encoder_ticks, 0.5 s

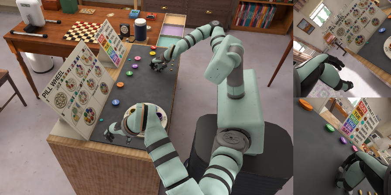R joints 72 103 -58 131 81 -83 108, 503 -361 5, 1 -2 -100, 91 -40 2, 6, tips 15 25 90, 15 51 91, 6 36 61. L joints 105 99 -52 116 124 -99 73, 510 299 209, 0 0 -100, -100 7 0, 45, tips 13 -11 105, 18 -69 106, 3 -68 105. Torso joints 113. Camera 325 713 881, 15 -68 -72, -98 -22 1
2868,3217,1391,3542,2973,1108,3276,6,15,25,90,15,51,91,6,36,61,3243,3175,1452,3370,3462,922,2881,45,13,-11,105,18,-69,106,3,-68,105,113

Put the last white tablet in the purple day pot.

2894,3217,1407,3544,3020,1071,3277,5,15,26,90,15,51,91,6,36,59,3244,3176,1452,3370,3462,922,2881,46,13,-10,105,18,-69,106,3,-69,106,113
